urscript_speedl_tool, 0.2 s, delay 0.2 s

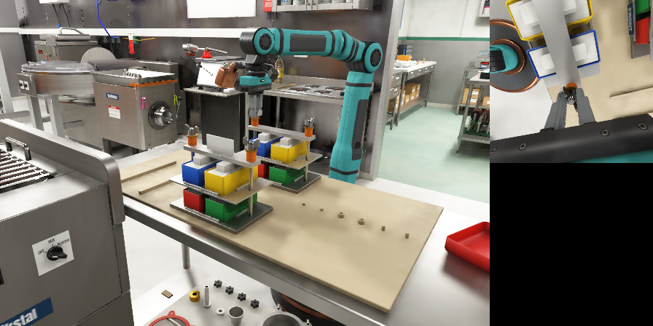R 37 247 1157, 0 100 -1, -64 0 -77, 18. Base. Camera 465, 0 34 94, 100 -1 0

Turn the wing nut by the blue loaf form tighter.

speedl(in_tool([0.000, 0.002, 0.000, -0.01, 0.00, 0.59]), a=5)
rq_move(254)
set_base([0.000, 0.000, 0.00])
